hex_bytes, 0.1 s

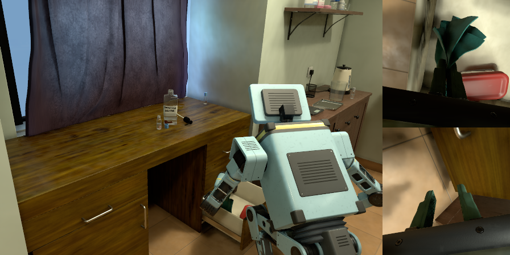R 696 1186 1580, -52 70 49, -41 -71 58, 36. L 268 1099 1622, -11 99 8, 68 1 73, 4. Base. Camera 1399, 1 36 93, 100 -4 0

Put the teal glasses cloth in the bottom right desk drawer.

800800800800800800ACF8147FC87781780D812F52800800800
